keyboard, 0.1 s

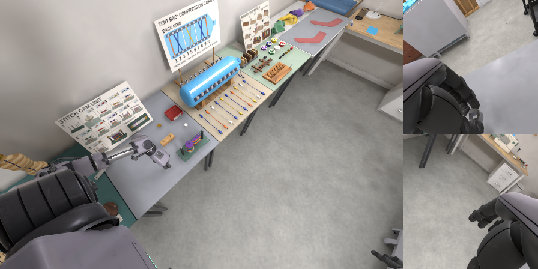R 509 587 -156, 0 100 0, 71 0 71, 96, tips 15 -12 123, 26 105 124, 5 106 125, -16 106 122, -40 102 103. L -227 875 257, -1 100 0, -86 -1 51, 15, tips 14 -32 124, 22 -63 125, 5 -62 126, -12 -42 56, -28 -40 51. Base. Head 45 62. Camera 916, 0 88 47, 100 0 0

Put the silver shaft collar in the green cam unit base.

L> x14 middle 0 1 0
